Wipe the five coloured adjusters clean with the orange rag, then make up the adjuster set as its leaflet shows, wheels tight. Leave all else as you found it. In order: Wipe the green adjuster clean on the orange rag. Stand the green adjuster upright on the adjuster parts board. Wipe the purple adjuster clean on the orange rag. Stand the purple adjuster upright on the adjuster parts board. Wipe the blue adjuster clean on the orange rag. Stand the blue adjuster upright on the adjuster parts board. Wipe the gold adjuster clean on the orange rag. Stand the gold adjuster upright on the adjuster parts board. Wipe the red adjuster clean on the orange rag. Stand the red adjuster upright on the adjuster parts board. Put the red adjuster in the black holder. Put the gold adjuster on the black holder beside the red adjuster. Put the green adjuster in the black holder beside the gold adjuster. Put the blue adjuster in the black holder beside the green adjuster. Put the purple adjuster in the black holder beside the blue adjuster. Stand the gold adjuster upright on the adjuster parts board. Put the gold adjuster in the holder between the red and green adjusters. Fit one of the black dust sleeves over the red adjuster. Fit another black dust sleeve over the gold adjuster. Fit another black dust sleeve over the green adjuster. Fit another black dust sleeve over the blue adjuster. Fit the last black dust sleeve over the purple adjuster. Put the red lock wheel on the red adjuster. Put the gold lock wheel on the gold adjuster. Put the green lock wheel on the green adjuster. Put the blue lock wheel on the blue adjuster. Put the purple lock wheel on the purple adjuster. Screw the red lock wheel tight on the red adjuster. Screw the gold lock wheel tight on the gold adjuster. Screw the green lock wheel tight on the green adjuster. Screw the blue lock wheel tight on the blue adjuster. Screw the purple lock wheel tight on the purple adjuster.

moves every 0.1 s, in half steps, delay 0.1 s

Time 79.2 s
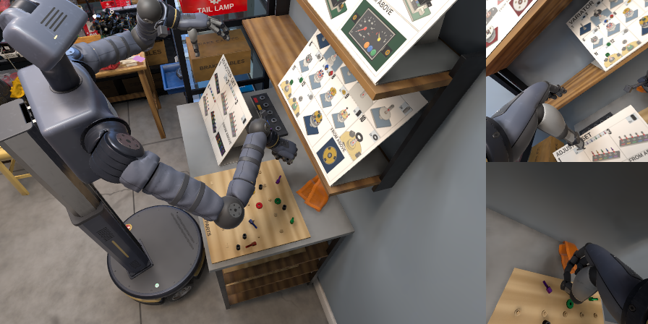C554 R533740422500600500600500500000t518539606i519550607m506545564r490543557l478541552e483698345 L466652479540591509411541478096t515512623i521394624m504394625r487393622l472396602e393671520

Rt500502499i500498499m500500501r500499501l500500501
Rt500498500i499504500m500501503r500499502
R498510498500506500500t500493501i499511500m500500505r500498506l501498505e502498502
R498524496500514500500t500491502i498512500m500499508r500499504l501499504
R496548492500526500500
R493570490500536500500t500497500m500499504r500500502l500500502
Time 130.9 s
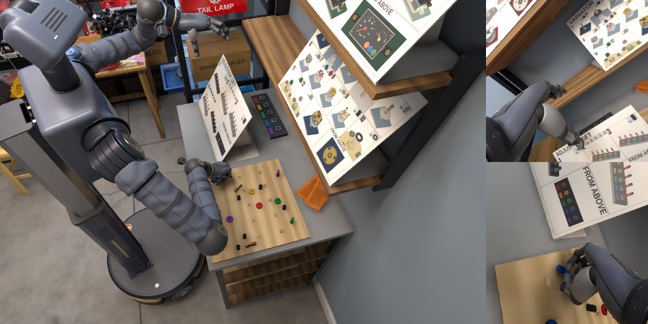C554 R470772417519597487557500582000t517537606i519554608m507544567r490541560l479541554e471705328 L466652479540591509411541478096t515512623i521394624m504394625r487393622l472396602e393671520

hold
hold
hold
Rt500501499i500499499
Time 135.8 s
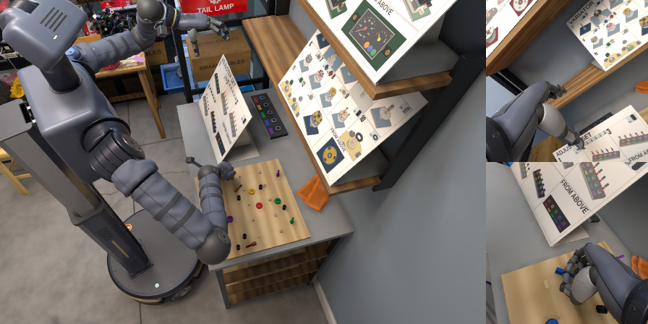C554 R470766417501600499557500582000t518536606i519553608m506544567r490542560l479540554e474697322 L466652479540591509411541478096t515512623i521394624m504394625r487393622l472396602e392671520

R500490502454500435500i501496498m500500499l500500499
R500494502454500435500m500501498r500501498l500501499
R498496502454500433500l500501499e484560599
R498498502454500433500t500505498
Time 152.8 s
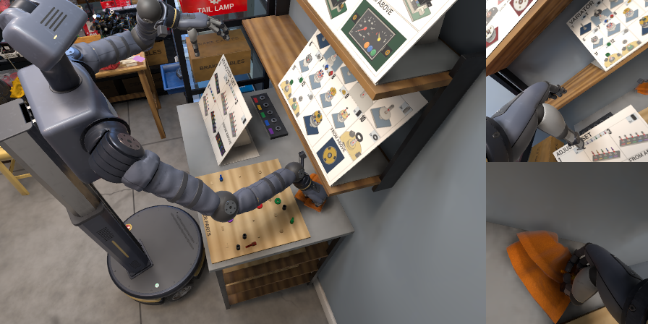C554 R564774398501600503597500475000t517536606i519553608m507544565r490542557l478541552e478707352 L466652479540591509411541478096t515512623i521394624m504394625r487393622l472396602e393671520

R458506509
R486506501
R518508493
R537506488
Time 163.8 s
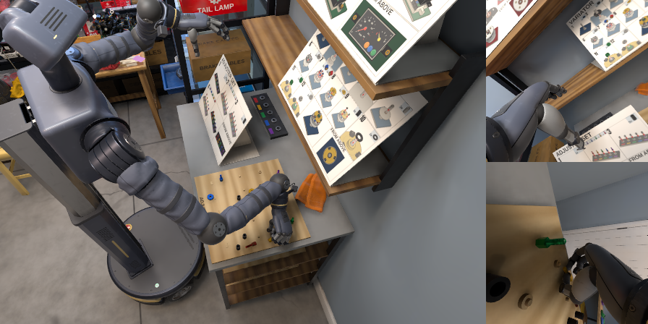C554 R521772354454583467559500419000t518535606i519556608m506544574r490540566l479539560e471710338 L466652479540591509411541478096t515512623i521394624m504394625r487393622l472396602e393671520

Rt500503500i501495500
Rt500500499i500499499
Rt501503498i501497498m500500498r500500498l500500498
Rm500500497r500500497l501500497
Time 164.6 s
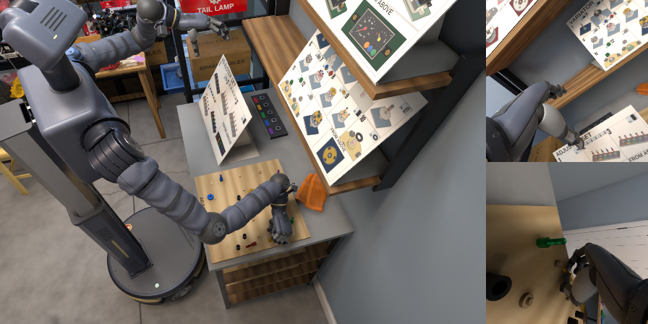C554 R521772354455583467559500419000t518536606i519554607m506544570r491540562l479539556e471710337 L466652479540591509411541478096t515512623i521394624m504394625r487393622l472396602e393671520

Rm500500497r500500497l500500498
R500498498500494498500
R500492500502484498500m500500497r499501498l500501498
R502486498509478489500t500503499i500498498m500501498
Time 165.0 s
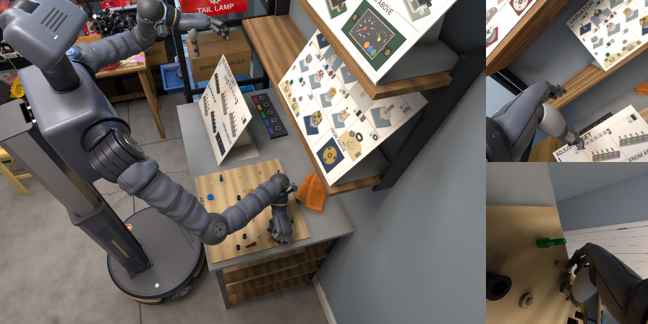C554 R521772354456583466561500421000t518536606i519554608m506544567r491540559l479540554e471709335 L466652479540591509411541478096t515512623i521394624m504394625r487393622l472396602e393671520

R504478498524478472500i500499499r499502500
R500476496539484458500t500502499m500500501r500501501l500500501
R498476496551494449500i500497498
R498482498557500444500t501503499i501496498
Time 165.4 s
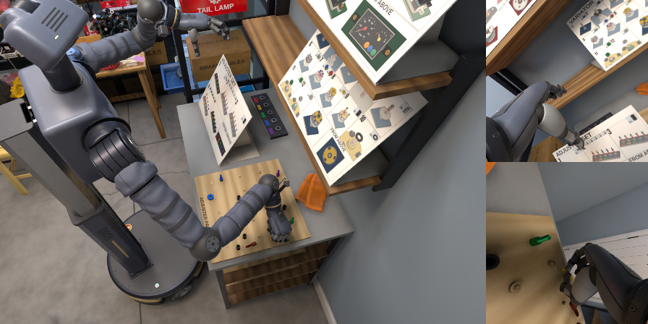C554 R522768354481596480571499430000t517536606i519554608m506544565r490541559l478540553e462705316 L467652479540591509411541478096t515512623i521394624m504394625r487393622l472396602e393671520

R500488500559500442500l501500500e436456402
R500492502559500442500t501504499m500500499r500501499l501501499
R502494502559500444500
R502498500559500444500r500501498
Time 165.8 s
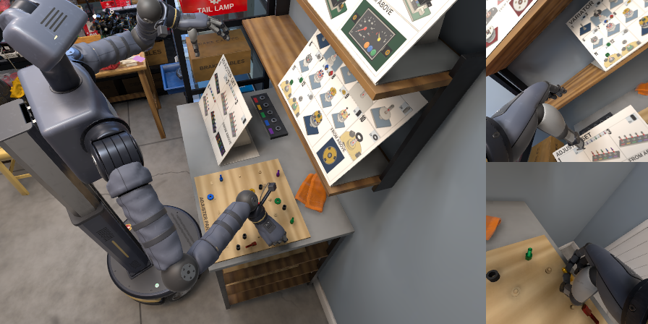C554 R524766356522595522571500430000t518536606i519554608m506544565r490542559l479541553e448698299 L466652479540591509411541478096t515512623i521394624m504394625r487393622l472396602e393671520

R502498498559500442500t500504498l500500499
R500500498551500449500
R498502498536500464500e392566533
R498504498521502479500
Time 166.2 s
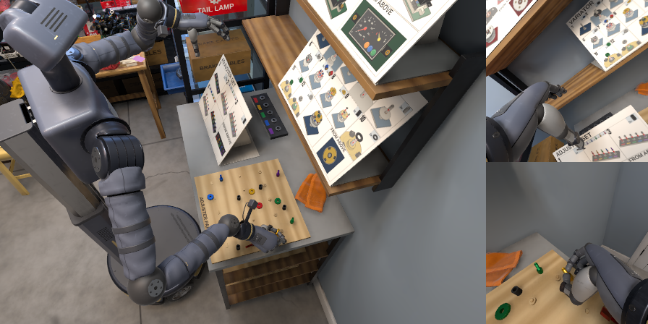C554 R526764357552566554572500430000t518536606i519554608m506544565r490542557l479541552e425707299 L466652479540591509411541478096t515512623i521394624m504394625r487393622l472396602e393671520

Rt500503498
Rt500503499r500500501
Rt500502499i500498499m500500501l500500501
R500502498m500500502r500499502l500499502
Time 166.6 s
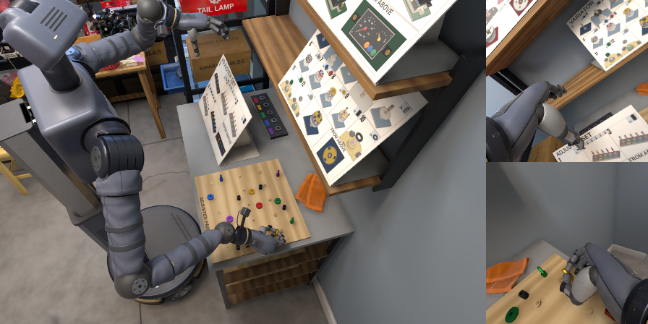C554 R526764357557559558571500430000t517536606i519554608m506544565r490542558l478541552e421710301 L466652479540591509411541478096t515512623i521394624m504394625r487393622l472396602e393671520

hold
Rm500500502r500499502
R498508500
R496516498
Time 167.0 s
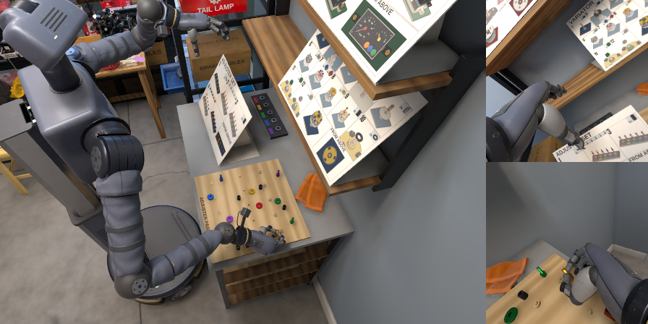C554 R526764357557559557571500430000t517536606i519554608m506544567r490541560l478540554e421711301 L466652479540591509411541478096t515512623i521394624m504394625r487393622l472396602e393671520

R496518498
R498514498
R498512498
R498508496e483512511
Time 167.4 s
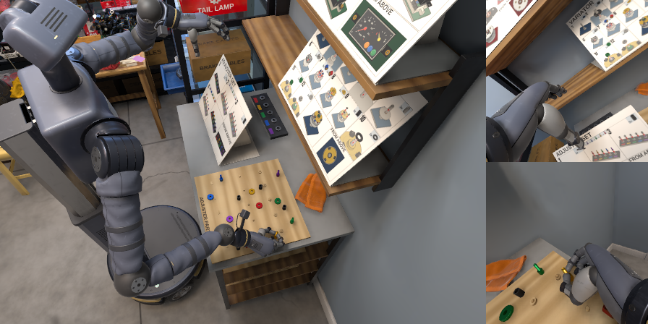C554 R525768357557559557571500430000t517536606i519554608m506544568r490541560l478540554e419712303 L466652479540591509411541478096t515512623i521394624m504394625r487393622l472396602e393671520

R496504494e479512513
R496502494e483508509
R498502496e490504505
Re496502502
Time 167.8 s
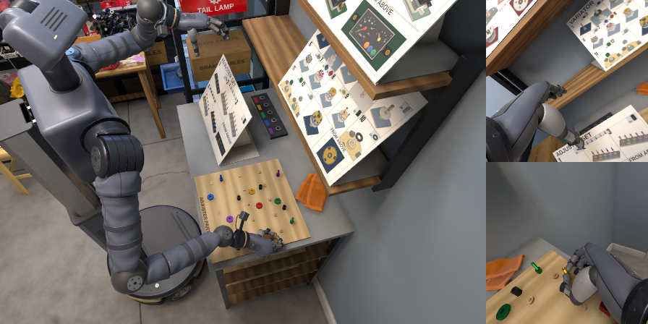C554 R524768356557559557571500430000t518536606i519554608m506544568r490541560l478540554e416714305 L466652479540591509411541478096t515512623i521394624m504394625r487393622l472396602e393671520

hold
hold
hold
Rt500502500
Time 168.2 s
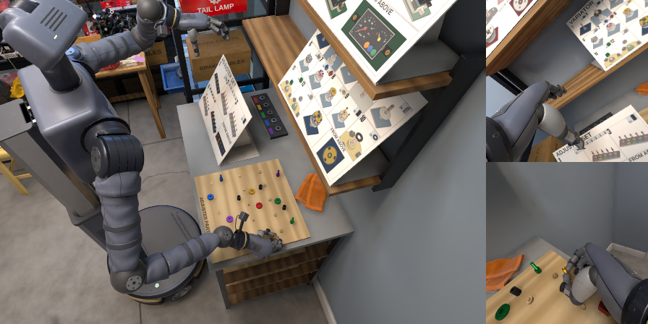C554 R524768356557559557571500430000t518536606i519554608m506544568r490541560l478540554e416714305 L466652479540591509411541478096t515512623i521394624m504394625r487393622l472396602e393671520

Rt500501500i500499500
Rt500499500i500501500
Rt500498500i500502500
Rt500496500i500504500
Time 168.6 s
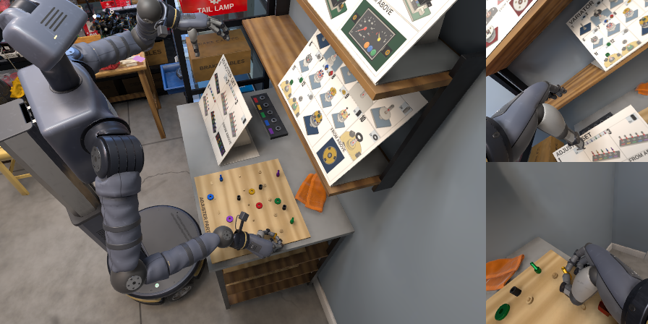C554 R524768356557559557571500430000t518535606i519555608m506544568r490541560l478540554e416714305 L466652479540591509411541478096t515512623i521394624m504394625r487393622l472396602e393671520

Rt500495500i499505500
Rt500493500i499509500m500500502r500500502l500500502
Rt500496500m500500505r500500503l501498503
Rm500499504
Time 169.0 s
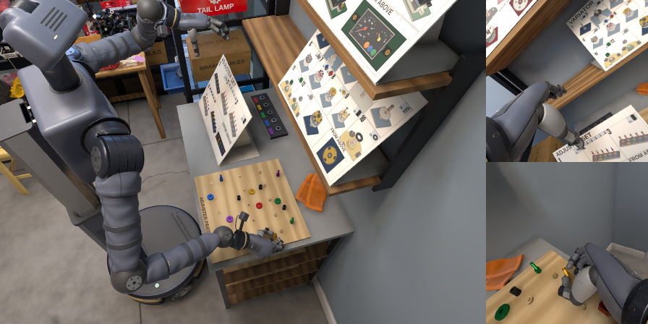C554 R524768356557559557571500430011t518528606i518564608m506544570r490541562l478540556e416714305 L466652479540591509411541478096t515512623i521394624m504394625r487393622l472396602e393671520

Rm500500504r500500502l501499503
Rr500500502
hold
Rr500500502
Rr500499501l500501501
hold
R500498500t500501500i500499500
R500496500t500503499i500497499l500500499
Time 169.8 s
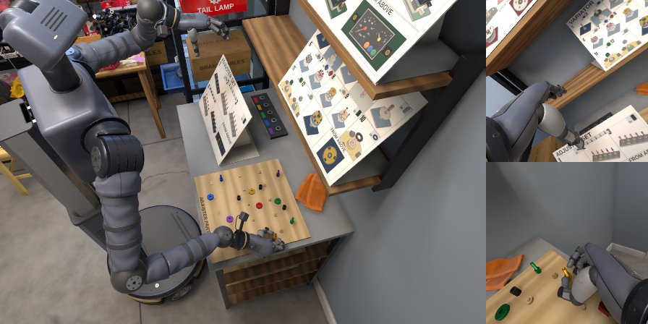C554 R524768356557559557571500430011t518528606i518565608m506544574r490540566l479539560e416714305 L466652479540591509411541478096t515512623i521394624m504394625r487393622l472396602e393671520

R500492500t500502500i500498500l500499500
R498482500t500502499i500498499l500500499
R494472498t500500501i500501500l500500501
R484466495494498504500
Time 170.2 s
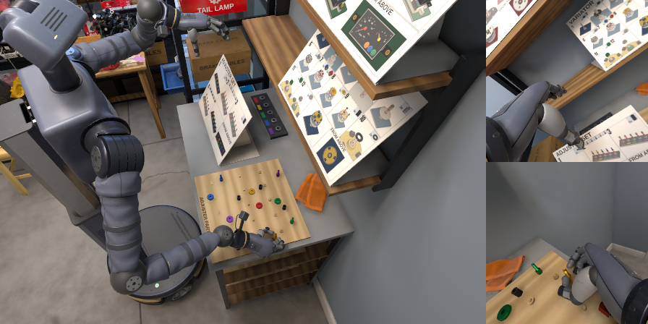C554 R524766356557559557571500430008t518531606i518563608m506544574r490540566l479539559e416712303 L466652479540591509411541478096t515512623i521394624m504394625r487393622l472396602e393671520

R469464492487496513500e519444445
R447474485477492521500e526422434
R427488480470490528500i500499500e526414436
R419500479466490530500e523422451
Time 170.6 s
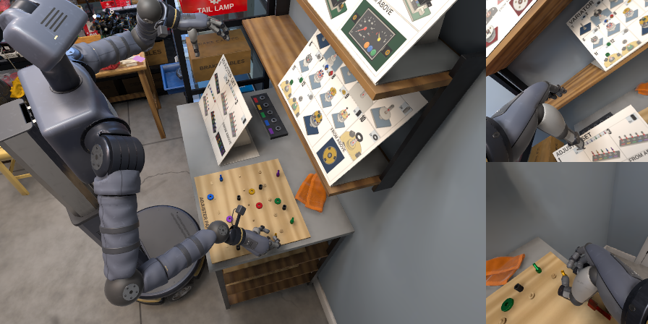C554 R515760353547572551574500432009t518530607i518564608m506544574r490540566l479539560e420698291 L466652479540591509411541478096t515512623i521394624m504394625r487393622l472396602e393671520

R423510479468490528500e522438465
R443516483475492522500
R465518490485496515500
R484514495492498506500
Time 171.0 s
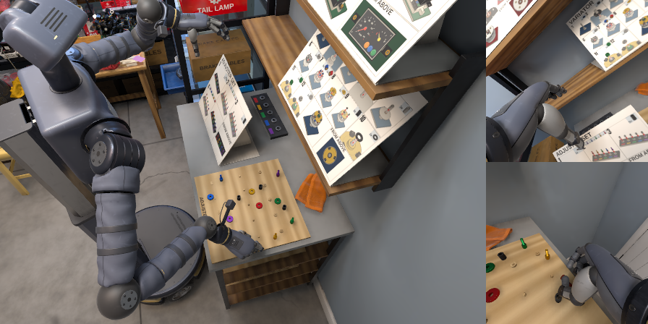C554 R500763348531588537578500437008t518530607i518563608m506544574r490540566l479539560e423689286 L466652479540591509411541478096t515512623i521394624m504394625r487393622l472396602e393671520

R494508498496498502500
hold
hold
R498506498
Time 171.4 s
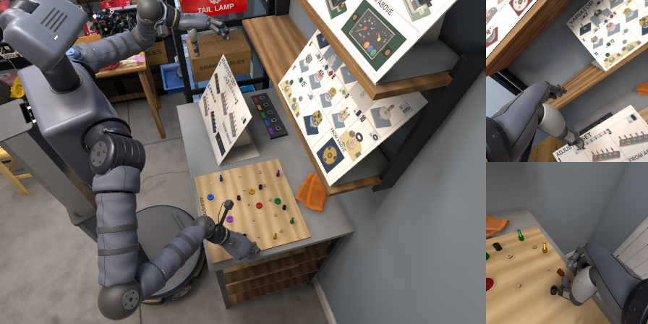C554 R499764348528589535578500438008t518530607i518563608m506544574r490540566l479539560e423689286 L466652479540591509411541478096t515512623i521394624m504394625r487393622l472396602e393671520

R496514498
R496524496
R496530496
R496532498
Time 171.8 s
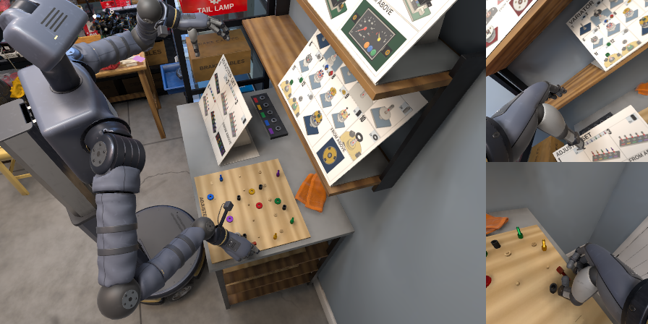C554 R498768347528589535578500438008t518530607i518563608m506544574r490540566l479539560e421692287 L466652479540591509411541478096t515512623i521394624m504394625r487393622l472396602e393671520

R498526500e498512508
R500518500
R500510500
hold
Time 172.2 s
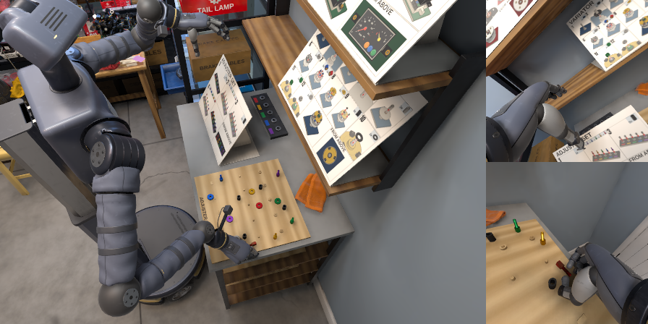C554 R498773347529589535578500438008t518530607i518563608m506544574r490540566l479539560e421694289 L466652479540591509411541478096t515512623i521394624m504394625r487393622l472396602e392671520

Rt500500499
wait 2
Rt500505500i501495500
hold
Ri500495500
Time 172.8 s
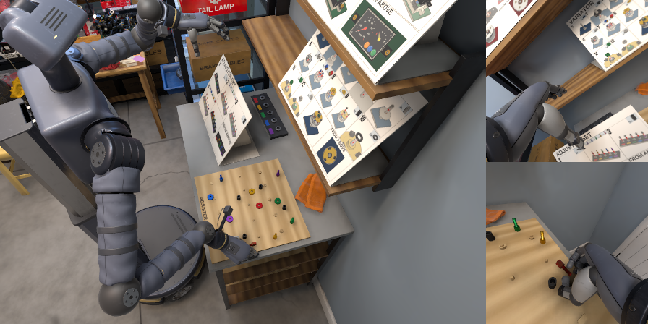C554 R498773347528589535578500438005t518532606i518561608m506544574r490540566l479539560e421694289 L466652479540591509411541478096t515512623i521394624m504394625r487393622l472396602e392671520

Ri500495500
Rt500501500i500495500
Rt500502500i501495500
Rt500498500i500499500
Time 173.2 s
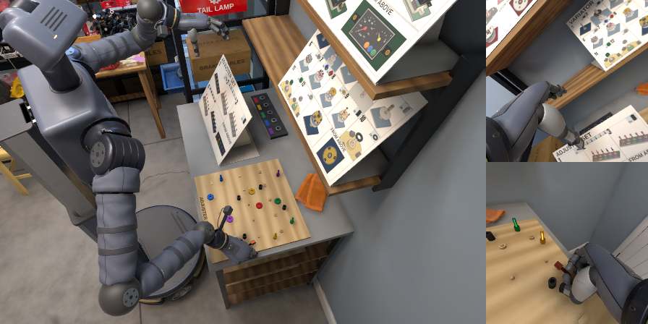C554 R498773347528589535578500438000t518535606i519555608m507544574r490540566l479539560e421694289 L466652479540591509411541478096t515512623i521394624m504394625r487393622l472396602e392671520

Rt500501498i500498498m500500499r500500499l500500499
Rt500502498i500498498m500500497r500500497l501500497
Rt500504498i501496498
Rm500500497r500500497l501500497
